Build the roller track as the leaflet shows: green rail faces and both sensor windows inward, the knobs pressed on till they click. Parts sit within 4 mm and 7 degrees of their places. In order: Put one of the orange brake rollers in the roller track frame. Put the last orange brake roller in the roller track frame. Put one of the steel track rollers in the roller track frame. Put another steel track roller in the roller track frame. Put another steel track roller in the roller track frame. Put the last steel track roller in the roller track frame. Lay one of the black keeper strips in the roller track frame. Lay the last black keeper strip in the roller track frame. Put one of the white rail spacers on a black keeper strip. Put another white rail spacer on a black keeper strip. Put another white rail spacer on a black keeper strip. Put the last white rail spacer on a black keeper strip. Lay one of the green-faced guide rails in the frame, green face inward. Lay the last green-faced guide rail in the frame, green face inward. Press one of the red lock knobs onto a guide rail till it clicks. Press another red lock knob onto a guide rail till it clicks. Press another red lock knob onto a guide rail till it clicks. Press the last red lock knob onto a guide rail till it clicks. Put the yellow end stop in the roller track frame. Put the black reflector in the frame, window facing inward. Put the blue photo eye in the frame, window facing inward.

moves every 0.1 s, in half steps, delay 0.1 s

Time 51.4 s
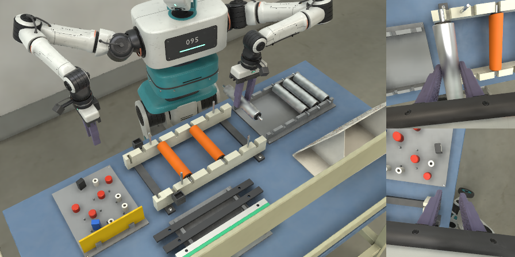C547 R405774494500600500445500584039e355696550 L532772529488599492417486446039e604703573

L411494437494500508500e448488421
L411494437494500508500e443492427
L413494436494500508500e441496432
L413494436494500508500e438498437
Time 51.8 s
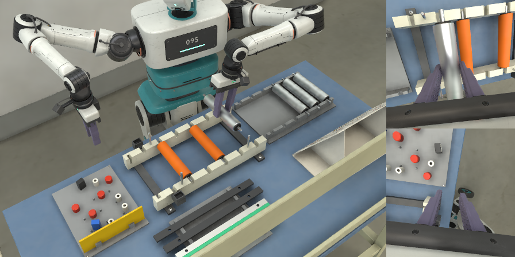C547 R404774494500600500445500584039e355696550 L513771515483598490418480446039e591701556

L410494435494500508500e435502442
L411496437494500508500e432504447
L413494436494500508500
L413494436494500508500
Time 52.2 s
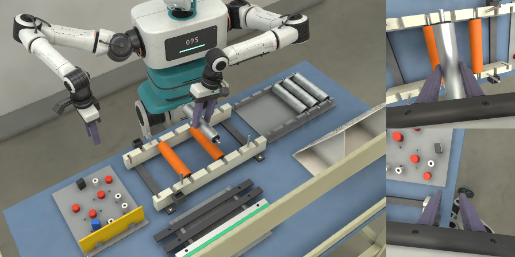C547 R404774494500600500445500584039e355696550 L493770502479597487419475447039e575701544

L412494434494500508500
L412496434492500509500
L413500436492500509500
L417514437494498508500
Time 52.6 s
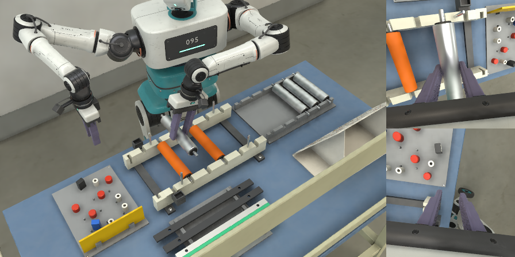C547 R404774494500600500445500584039e355696550 L476770490474595484420470448039e562703537

L422532439494498508500
L435558450493500506500
L454576463493500506500
L477580478
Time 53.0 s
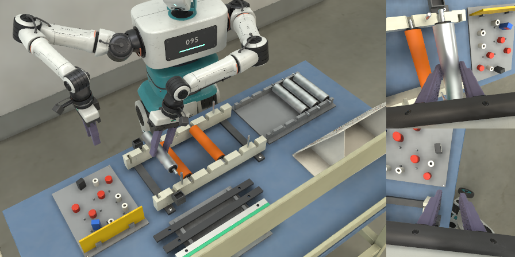C547 R404774494500600500445500584039e355696550 L460780478470594481422465449039e545711532

L493574490
L501562496
L502552499
L502536499
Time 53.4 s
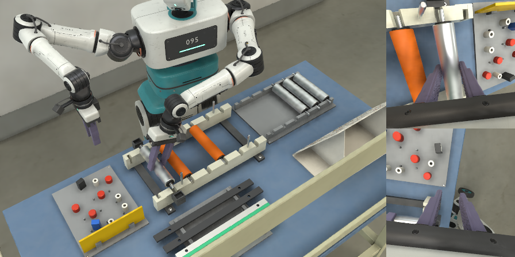C547 R404774494500600500445500584039e355696550 L458795476469593480422463449039e541720530

L502520499
L502508499
hold
hold
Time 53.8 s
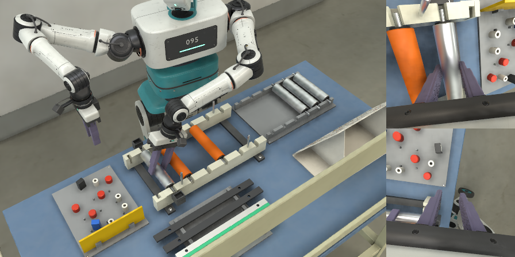C547 R404774494500600500445500584039e355696550 L458800476469593479422463449039e541723530

L500502500500500500514
L500502500500500500513
hold
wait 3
L503484503
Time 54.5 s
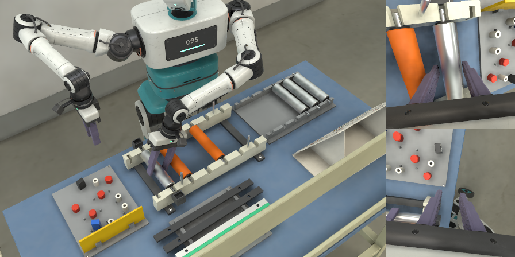C547 R404774494500600500445500584039e355696550 L458800476469593479422463449052e541724530

L510458507
L515436508e522456504
L510424505e512448505
L522428517501500498500e523452508
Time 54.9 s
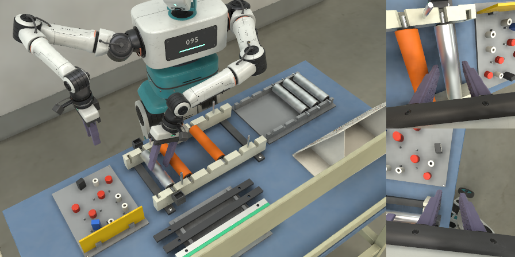C547 R405774494500600500445500584039e355697550 L460789478469593479422462449052e545715531

L550448535505500494500
L573468550505500494500
L586484558505500494500
L589496562507500494500
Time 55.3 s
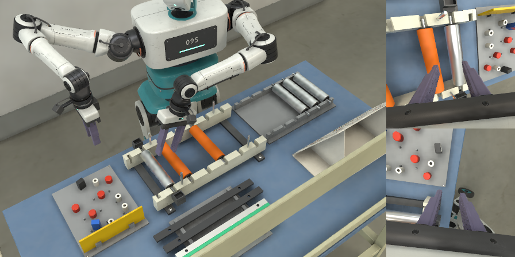C547 R405774494500600500445500584039e355697550 L472779486472594481421466449052e559707535

L589502563507500494500
L589506563506500492500
L589510563506500492500
L589512563506502492500
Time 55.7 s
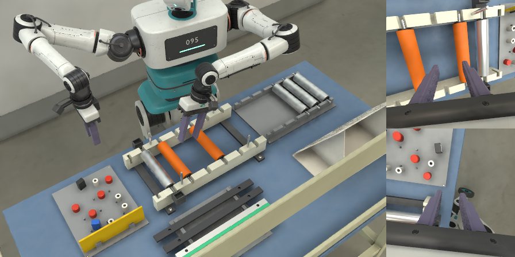C547 R405774494500600500445500584039e355697550 L491779500476596483420471447052e577705544

L591514563507500494500e571496552
L591514563507500494500e569494559
L591514563506500492500
L591514563506500492500
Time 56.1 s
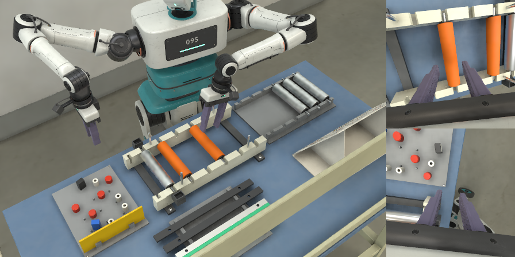C547 R405774494500600500445500584039e355696550 L509781512480597486419476447052e589704553

L589512563506500492500
L589514563506500492500
L591514561506500492500e552508585
L591512563506500492500e545508591
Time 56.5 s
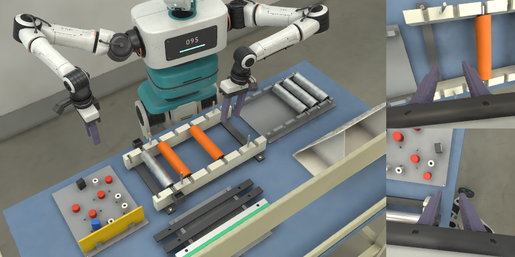C547 R404774494500600500445500584039e355696550 L528784526485598489418481446052e603706570

L589512563506500492500e541514596
L589514563506500492500e534522601
L591514563506500492500e527528607
L591512563506500492500e517528610
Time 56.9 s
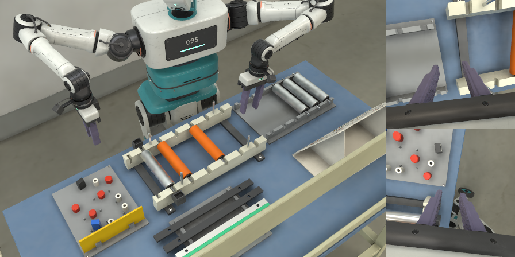C547 R405774494500600500445500584039e355696550 L550786541490599493417488445052e614711598

L589512563506500492500
L589512563506500492500
L591512563506500492500
L591512563506500492500
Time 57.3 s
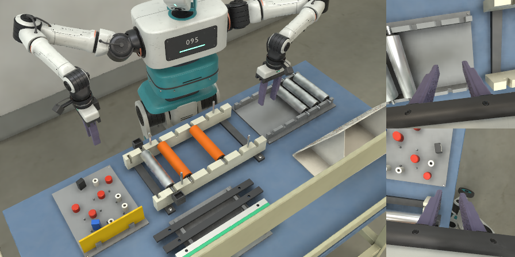C547 R404774494500600500445500584039e355697550 L570789555495600496417494445052e613720624

L591514563506500492500
L586512558507500494500
L571510550
L549508533503500497500
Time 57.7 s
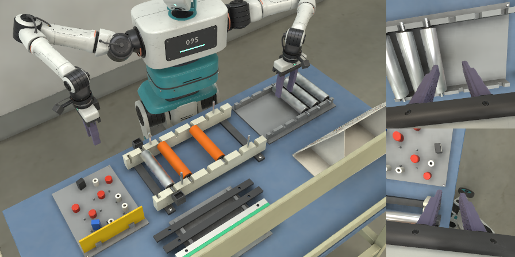C547 R404774494500600500445500584039e355697550 L588791568499600499416498445052e607727643

L523504516
hold
hold
hold
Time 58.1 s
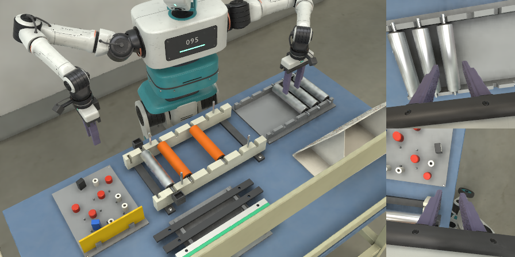C547 R404774494500600500445500584039e355697550 L593792571500600500416500445052e605728645

L502526499
L504552499
L502558499
L500552500
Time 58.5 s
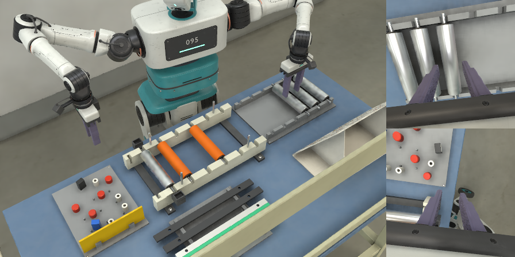C547 R404774494500600500445500584039e355697550 L593797571500600500416500445052e606728645

L500538500
L500524500
L500512500
L500504500
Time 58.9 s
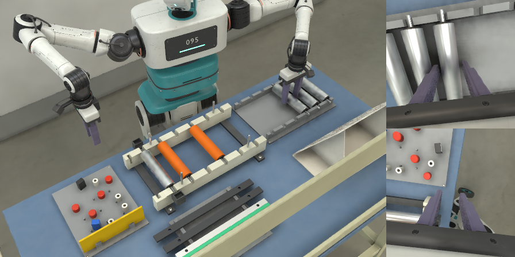C547 R404774494500600500445500584039e355697550 L593807571500600500416500445052e606727644

hold
L500500500500500500478
hold
hold
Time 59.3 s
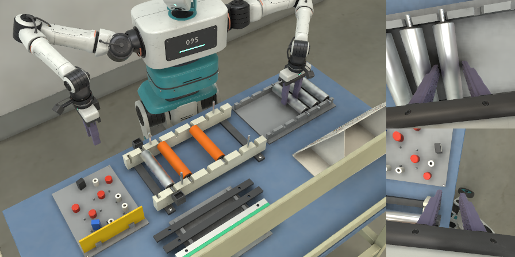C547 R404774494500600500445500584039e355697550 L593807571500600500416500445050e606727644

hold
L500496500
L500480500
L499458498e494512508
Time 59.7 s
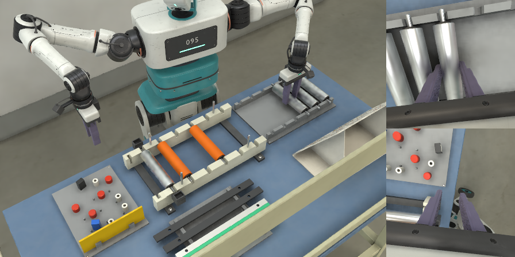C547 R405774494500600500445500584039e355697550 L593806571500600500416500445039e606727644

L500438500e496510507
L500428500
L498440501
L499458498
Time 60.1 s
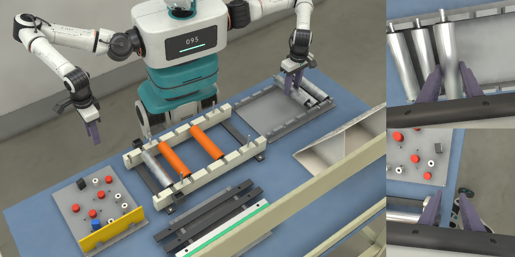C547 R405774494500600500445500584039e355696550 L593792571500600500416500445039e606728645

L500478500
hold
L500498500
hold
L498494499
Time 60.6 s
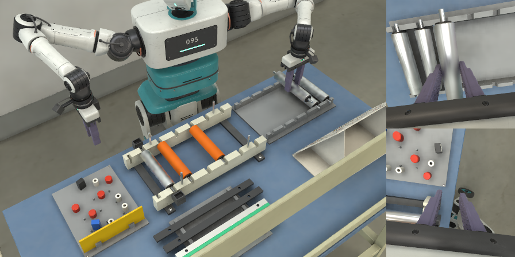C547 R405774494500600500445500584039e355696550 L593789571500600500416500445039e606728645

L490476493
L476454482
L452450464
L429456450
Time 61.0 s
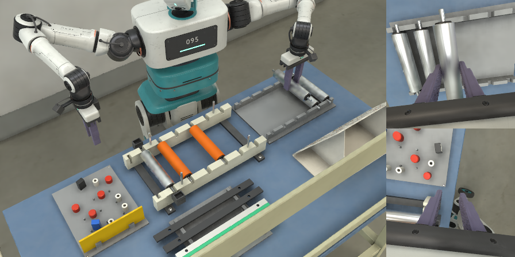C547 R405773494500600500445500584039e355696550 L591784569500600500416500445039e607726642

L419466443
L416474441
L414482440e508440385
L413486438
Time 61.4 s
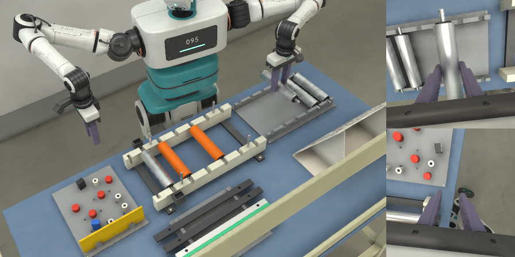C547 R405774494500600500445500584039e355696550 L574777557501600501416501445039e614715620

L413488438498500501500
L413490438
L413492438
L413494436e455466390
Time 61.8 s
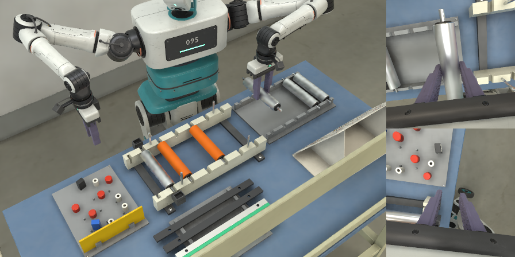C547 R404774494500600500445500584039e355696550 L555774544501600501416501445039e611704592

L413494436e444468395
L413494436e438476403
L413494438e434484411
L413494436e430488418
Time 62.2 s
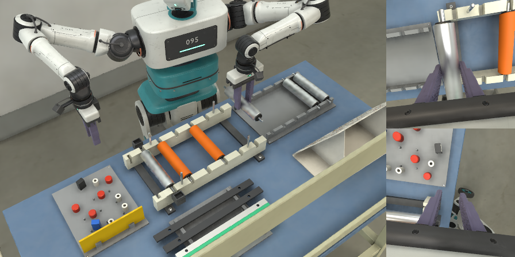C547 R404774494500600500445500584039e355696550 L533773529501600501416501445039e595696563

L413496436e426492424
L413500436e422498431
L414502435e419502438
L414508435e417508443
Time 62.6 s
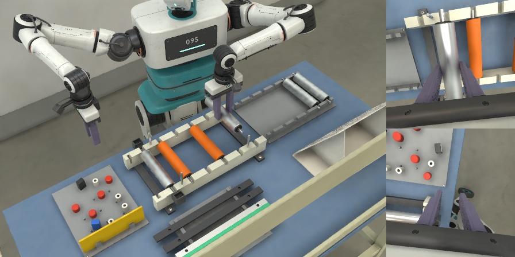C547 R404774494500600500445500584039e355697550 L514773515501600501416501445039e577696547

L415516437e416516448
L417526439e416522454
L427542442e422532460
L440558451e432540468
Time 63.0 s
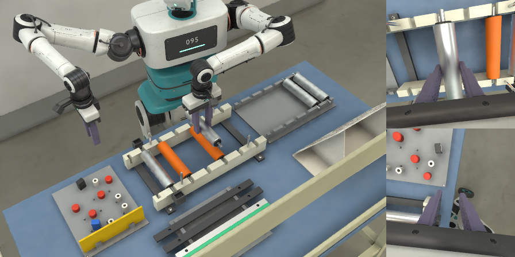C547 R404774494500600500445500584039e355696550 L498777504501600501416501445039e562699539

L464566469e458540479
L485566486e484536488
L500560492e496530493
L503552497
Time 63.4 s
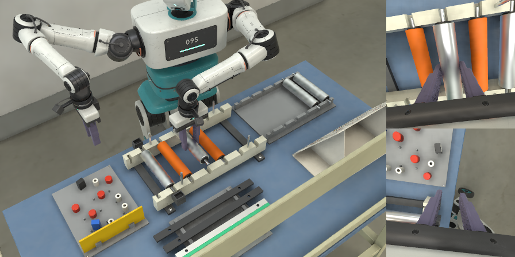C547 R404774494500600500445500584039e355696550 L488793497500600500416501445039e552709533

L501536498
L500520500
L502508499
hold
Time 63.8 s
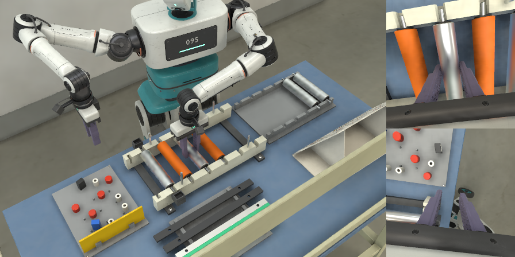C547 R404774494500600500445500584039e355696550 L489800497500600500416500445039e551712532

hold
L500502500500500500514
L500502500500500500513
hold
hold
